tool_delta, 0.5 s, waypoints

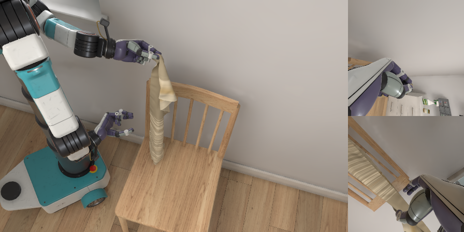R -129 1292 677, 99 -8 9, -9 10 99, 50, tips 15 15 122, 24 80 123, 7 81 123, -9 31 78, -18 32 70. L -25 952 739, 86 -7 -50, -45 -56 -70, 0, tips 17 -40 123, 23 -52 120, 8 -49 124, -8 -28 64, -17 -31 56. Camera 2142, 3 88 48, 100 -3 0

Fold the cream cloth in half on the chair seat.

R513517495504505504499t500500499m500500500r500500499l500500500 L500500500t501478490i498508497m497511494r500500499l500500501
